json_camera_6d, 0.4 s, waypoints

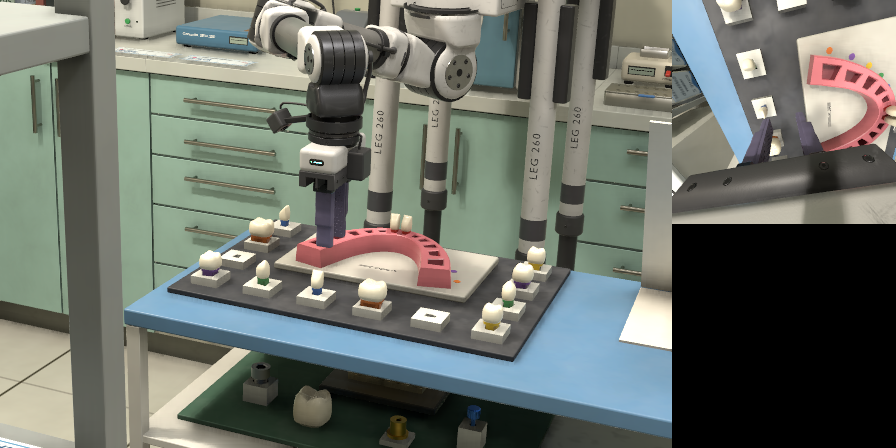R -6 10 1425, -3 95 33, 36 -29 89, 33. Camera 554, 3 -95 -32
{"arm": {"position": [-0.006, 0.010, 1.425], "rotation": [-0.933, -0.141, 0.331, 0.359, -0.294, 0.886], "gripper": 0.033}}

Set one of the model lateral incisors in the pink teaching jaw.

{"arm": {"position": [-0.025, 0.033, 1.400], "rotation": [-0.923, -0.154, 0.352, 0.383, -0.284, 0.879], "gripper": 0.033}}
